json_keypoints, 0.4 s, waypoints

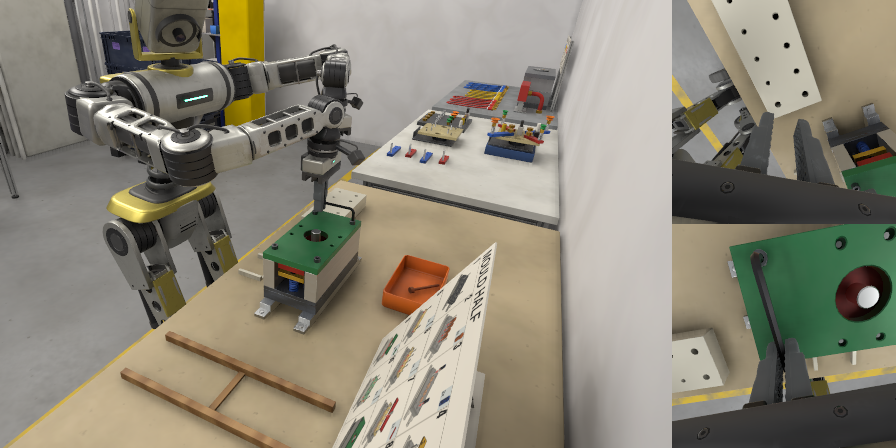R 467 -7 1010, 0 -2 -100, 13 -99 2, 5. L 389 179 1053, 0 0 -100, 85 -53 0, 22. Base. Camera 890 -779 1436, -39 79 -47, 88 47 6
{"right": {"points": [466.4, -4.0, 1129.5, 465.0, 5.6, 1009.2, 468.1, -19.1, 1009.8]}, "left": {"points": [388.9, 178.3, 1172.5, 406.3, 167.5, 1052.5, 371.2, 189.6, 1052.6]}, "base": [0.0, 0.0, 0.000]}

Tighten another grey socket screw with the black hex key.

{"right": {"points": [467.9, 22.2, 1132.5, 469.0, 32.0, 1012.5, 467.7, 12.1, 1012.5]}, "left": {"points": [389.0, 180.9, 1171.8, 406.3, 169.7, 1051.8, 371.2, 191.8, 1051.8]}, "base": [-0.4, 0.0, -0.001]}
